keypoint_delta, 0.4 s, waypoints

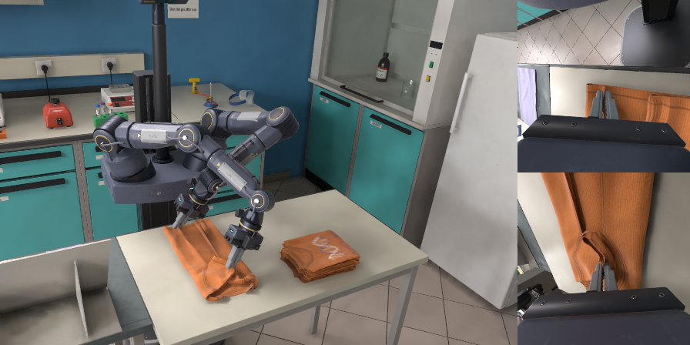R -33 859 1125, -38 88 -30, 78 47 41, 3. L -237 873 1355, -53 85 -3, 77 50 40, 4. Base. Camera 898, 3 43 90, 100 -6 0

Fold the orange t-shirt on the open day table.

R501500501491495495507505504 L502499501512508505489493493
